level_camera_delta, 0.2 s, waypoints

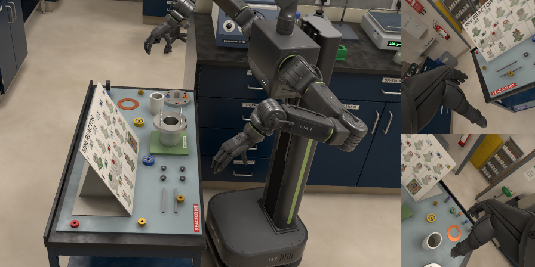R -98 840 1762, 0 100 0, -96 0 -29, 77, tips 13 -6 104, 20 81 105, 5 85 105, -8 34 55, -18 33 51. L 161 879 1107, 0 100 0, 96 0 29, 81, tips 13 10 103, 18 -89 104, 3 -90 105, -11 -90 102, -24 -88 86. Base. Camera 1146, 5 57 82, 100 -8 0

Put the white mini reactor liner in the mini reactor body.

R499561498500503500496t500502500i500500500m500499500r500500501l500500500 L500500500
